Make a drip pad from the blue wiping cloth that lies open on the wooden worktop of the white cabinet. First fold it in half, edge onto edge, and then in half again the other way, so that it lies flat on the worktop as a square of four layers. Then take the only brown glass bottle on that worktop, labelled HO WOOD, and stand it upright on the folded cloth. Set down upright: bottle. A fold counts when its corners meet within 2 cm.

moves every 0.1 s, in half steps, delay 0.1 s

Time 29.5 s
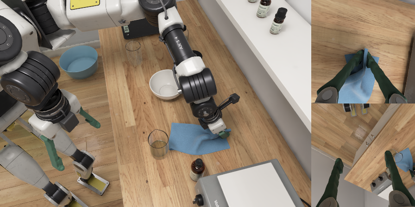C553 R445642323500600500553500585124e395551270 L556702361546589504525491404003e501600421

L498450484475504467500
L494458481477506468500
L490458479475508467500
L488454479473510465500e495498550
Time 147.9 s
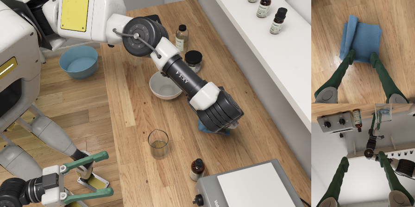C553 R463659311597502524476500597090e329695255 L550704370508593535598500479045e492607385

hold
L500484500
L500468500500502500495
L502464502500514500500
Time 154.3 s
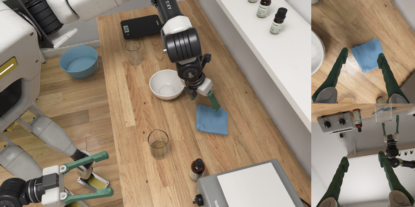C553 R463659311597502524476500597090e328695255 L540690390530594514575486435090e498588441

L495498512496466500500
L497500508498480500500
hold
hold
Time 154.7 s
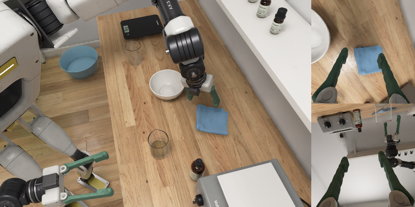C553 R463659311597502524476500597090e329695255 L540689392526595518588485456090e498586439

hold
L513502493498494498460
L529504487497488494460
L550508479497478492460
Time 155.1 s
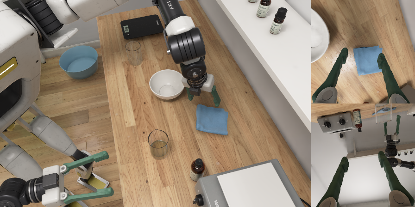C553 R463659311597502524476500597090e329695255 L542690391526595518590483459090e498587437

L563512472495472487460
L559518472495468485460
L551518477495470485468
L540520480495478487500
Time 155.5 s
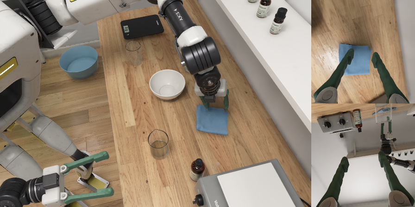C553 R463660311597502524476500597090e329695255 L554693386530593522595474480041e500592425

L532526481497486492500
L525530486498492496500
L521530492e500516478
L511526495
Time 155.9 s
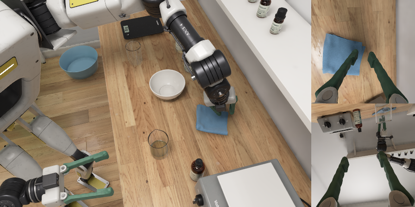C553 R463660311597502524476500597090e329695255 L561699382532592523595470490030e500597418

L502520498
L500510500
L500504500
hold
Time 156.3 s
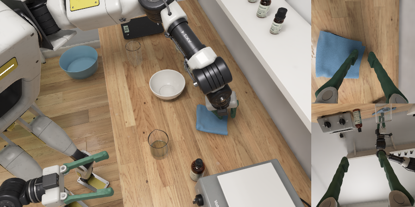C553 R463659311597502524476500597090e329695255 L562702382532592523595470489030e501599417

hold
hold
hold
L500502500
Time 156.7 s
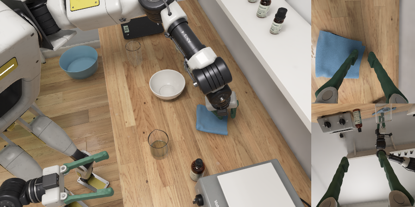C553 R463659311597502524476500597090e329695255 L562702382532592523595469489030e501599417

hold
L500502500
L502502498
L502502496
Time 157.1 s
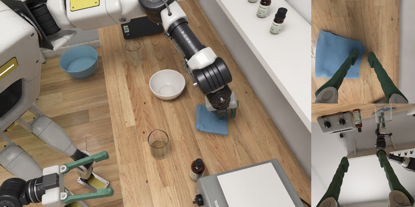C553 R463660311597502524476500597090e329695255 L562703382532592523595469489030e501599417

L503502494
L503502492
L503502492
L505502492
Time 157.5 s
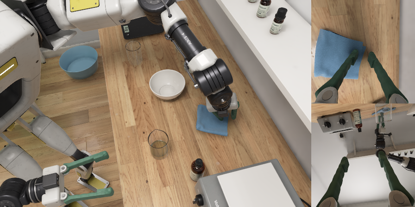C553 R463659311597502524476500597090e329695255 L562703381532592523595470489030e500600416

L505502492
L503502492
L503502492
L503502494
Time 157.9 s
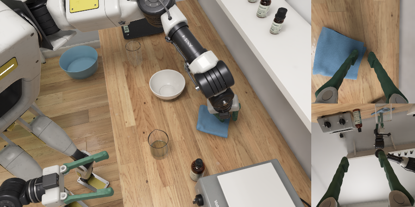C553 R463659311597502524476500597090e329695255 L563703379532592523595470489030e500600414

hold
hold
hold
L502482502
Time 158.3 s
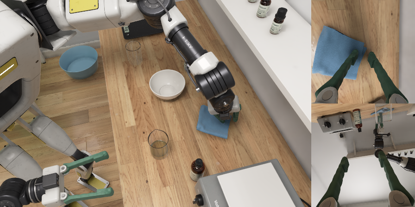C553 R463659311597502524476500597090e329695255 L563703378532592523595470489030e500601413

L502466502500504500500
L500466498504518502500
L498478496508532505500
L499486492510542505500
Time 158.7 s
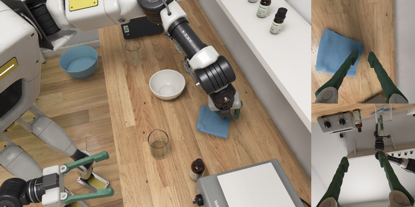C553 R463659311597502524476500597090e329695255 L563697378533592521594471480030e500596415

L499490488510548505500
L498492482510552505500
L496492480512552505500
L494494477511554507500e501496512
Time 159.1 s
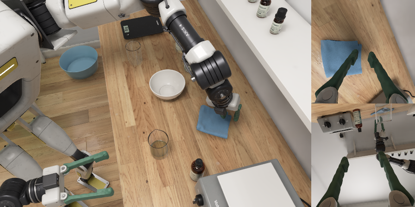C553 R463660311597502524476500597090e329695255 L563695375537592515580477445030e500593418

L492496475511558507500e502502518
L492496477511560507500e502502518
L490498479511560507500e501500514
L492498479511560507500e502502518
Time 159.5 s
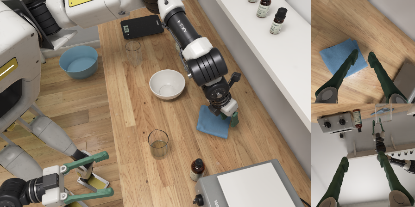C553 R463659311597502524476500597090e329695255 L561694370537593508549488414030e500592422

L492502481511558507500e503508514
L494500481511556507500e501502508
L494504483512554505500e500494504
L495506485510552505500
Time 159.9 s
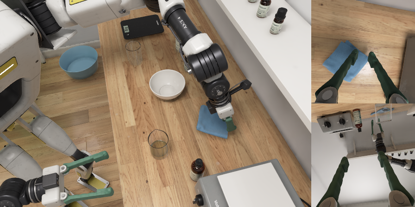C553 R463660311597502524476500597090e329695255 L560694366533594501507498400030e500593423

L494504483509550507500
L496504483510544505500
L495504485508538503500
L497502494504522502500
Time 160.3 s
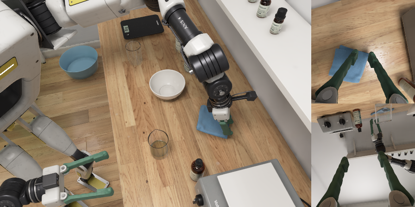C553 R463659311597502524476500597090e329695255 L558695362529596496471505404030e500592422

hold
hold
hold
L492512497501502508493
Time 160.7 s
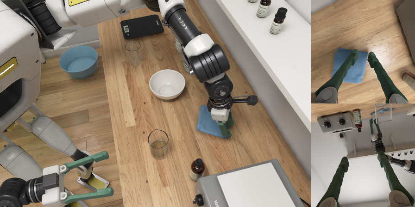C553 R463659311597502524476500597090e329695255 L558696362528596496465506406030e500592422

L486524497502502516500
L488530497502502516500
L492532497503502512500e504534478
L498528500501502506500
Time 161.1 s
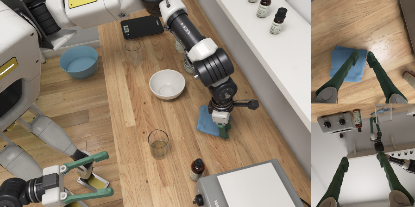C553 R463660311597502524476500597090e329695255 L556700361519598497464504407023e500595418

L498522504
L500512502500500500500
hold
hold
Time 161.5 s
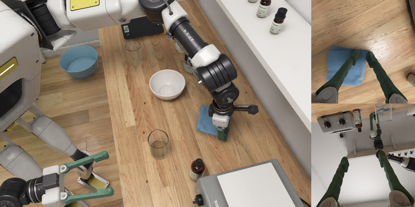C553 R463659311597502524476500597090e329695255 L556705361516599497463503407023e501600416

hold
hold
hold
hold
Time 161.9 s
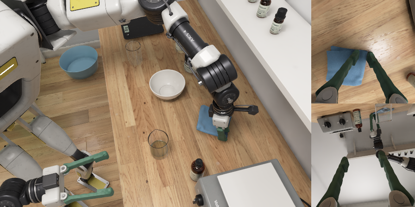C553 R463659311597502524476500597090e329695255 L556705361516599497463503407023e501600416

L500502500
L500504500500500500496
L500504498
L498502496500500500492
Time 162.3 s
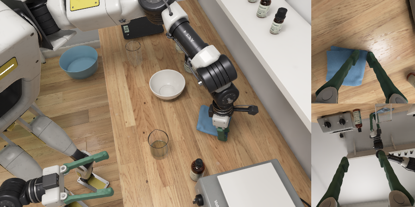C553 R463660311597502524476500597090e329695255 L556705361516599497463503407021e501600416

hold
L498502496500500500496
L498502496
L498502496500500500497
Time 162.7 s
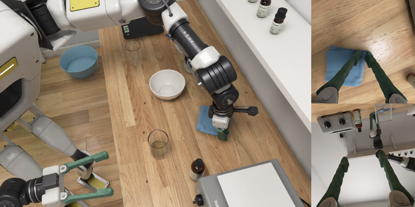C553 R463659311597502524476500597090e329695255 L555705361516599497463503407011e500600416

L496504496
hold
L498502498
hold
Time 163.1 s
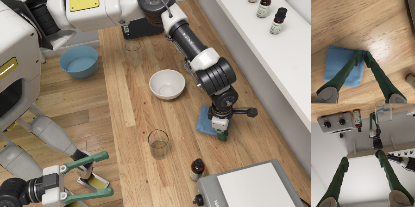C553 R463659311597502524476500597090e329695255 L555706360517599497463504407007e500600415

hold
L498502496500500500509
L497500492500500500519
L497500490
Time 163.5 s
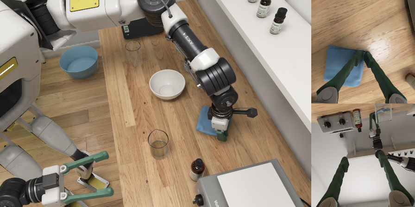C553 R463659311597502524476500597090e329695255 L555706359517599497463504407007e500600415

L497502490
L497502494
hold
L498498498
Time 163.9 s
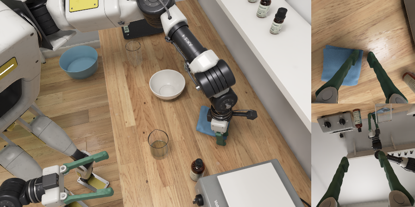C553 R463659311597502524476500597090e329695255 L554705357517599497463504407026e500600413

L498494496
L500484498
L502476502
L503478506
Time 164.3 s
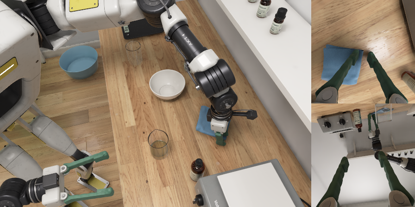C553 R463660311597502524476500597090e329695255 L554703357517599497463504407026e500598414

L503484508
L504490504
hold
L500500500
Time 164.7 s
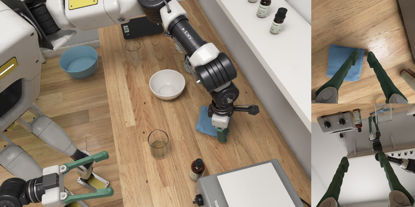C553 R463659311597502524476500597090e329695255 L554700358517599497463504407026e500597415

hold
L500502502500500500503
L501510510500500502503
L502518516500498502503
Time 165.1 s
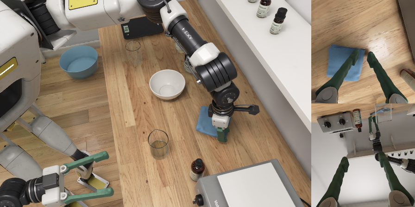C553 R463659311597502524476500597090e329695255 L554700359516599497463504407026e500598415

L503520512500498500503
L500520504500500500495
hold
L500502498
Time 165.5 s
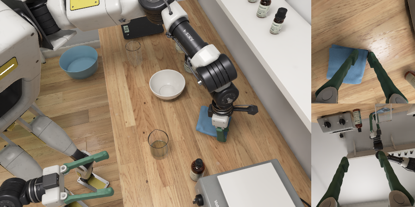C553 R463660311597502524476500597090e329695255 L555705361515599497463503407025e501600416

hold
hold
hold
hold
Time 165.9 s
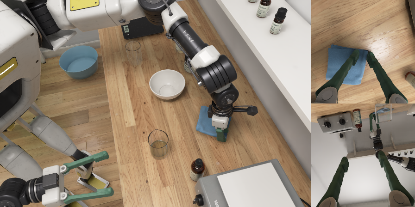C553 R463659311597502524476500597090e329695255 L555705361516599497463503407024e501600416

L500502500
hold
L500502500
L500502500
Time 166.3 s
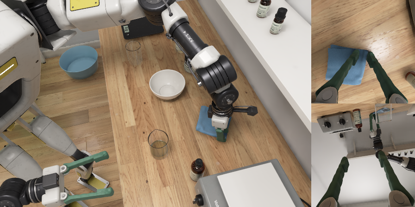C553 R463659311597502524476500597090e329695255 L555705361516599497463503407024e501600416

L500504500500500500496
L498502498
L498502496500500500491
L499502494
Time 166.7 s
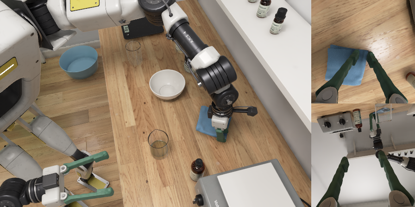C553 R463659311597502524476500597090e329695255 L554705360516599497463503407020e501600416

L499504494500500500496
L498502496
L498502496500500500497
L498502496
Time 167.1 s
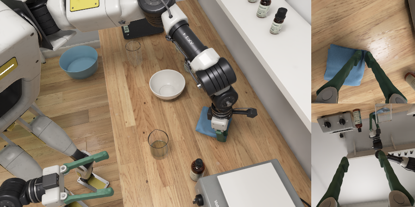C553 R463659311597502524476500597090e329695255 L554706359516599497463503407008e500601415

L498502496
L498502498
hold
hold
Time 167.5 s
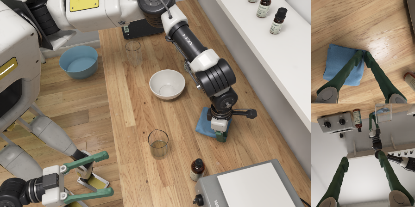C553 R463659311597502524476500597090e329695255 L554706359516599497463503407006e500601414

L498502496500500500510
L497502492500500500520
L497500488
L497500490
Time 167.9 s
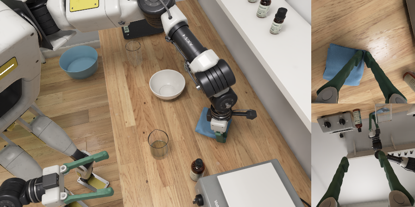C553 R463659311597502524476500597090e329695255 L553706357516599497463503407009e500601413

L499502494
hold
L500500498
L500494498
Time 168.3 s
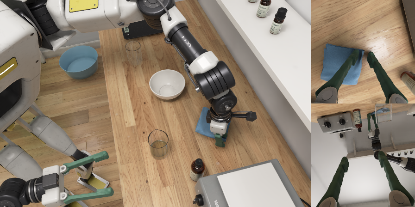C553 R463659311597502524476500597090e329695255 L553705356516599498463504407026e500601412

L500484498
L500476502
L499476506
L501482508
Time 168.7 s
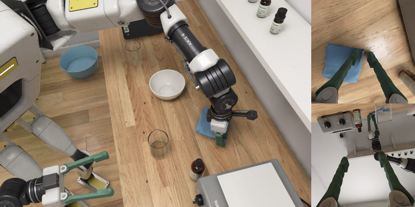C553 R463659311597502524476500597090e329695255 L553702356516599497463503407026e500598413

L502490504
hold
L500500500
hold
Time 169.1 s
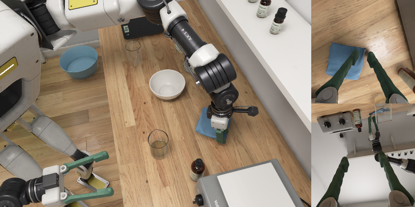C553 R463660311597502524476500597090e329695255 L553700357516599497463503407026e500597414

L500498502
L502482502
L502464502500500500524
L498448498496504498500
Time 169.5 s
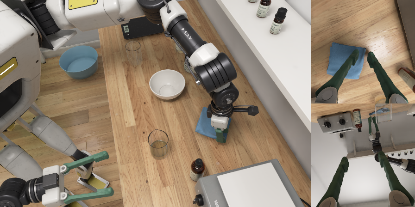C553 R463660311597502524476500597090e329695255 L553697357516599497463503407026e500595415

L495438493493510493500
L487436489491514489500
L482438482489516487500
L472442473489516489500
